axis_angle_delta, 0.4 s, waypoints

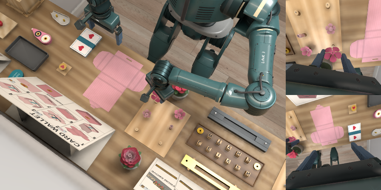R 367 -198 251, 0 0 -100, 0 -100 0, 110. L 401 60 88, 0 0 -100, -34 -94 0, 52. Base. Camera 769 217 1120, -30 -19 -94, -56 83 2

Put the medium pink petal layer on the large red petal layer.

left position: -2.6 1.5 5.4; rotation: 0.34 0.03 0.94 1.1; gripper: 5.1
base: 0.0 0.0 0.0
